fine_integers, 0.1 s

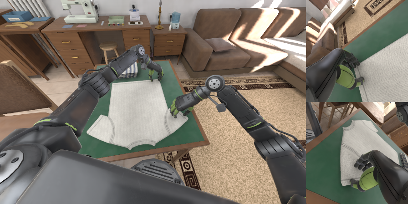R 404 -40 773, 0 0 -100, -40 92 0, 36, tips 15 22 124, 21 73 125, 4 74 125, -12 74 122, -27 76 109. L 649 151 771, 1 0 -100, -42 91 -1, 35, tips 15 -22 124, 21 -72 126, 4 -72 125, -12 -73 122, -28 -75 109. Base. Head 14 52. Camera 96 41 1244, 60 14 -79, 24 -97 2
40374,-3992,77253,6421,-30709,10,3582,1538,2233,12405,2094,7274,12516,410,7356,12517,-1241,7364,12177,-2743,7577,10929,64857,15139,77117,-6811,30612,-89,3518,1505,-2167,12448,2096,-7185,12550,409,-7185,12532,-1243,-7291,12165,-2754,-7475,10930,0,0,0,2452,9068

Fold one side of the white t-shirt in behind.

40378,-3990,77047,6464,-30705,-39,3732,1539,2083,12412,2092,7366,12521,410,7309,12523,-1244,7353,12179,-2739,7594,10924,64861,15136,77074,-6812,30602,-79,3539,1516,-2095,12413,2093,-7191,12548,408,-7179,12535,-1246,-7284,12167,-2748,-7460,10930,-20,4,1,2448,9068
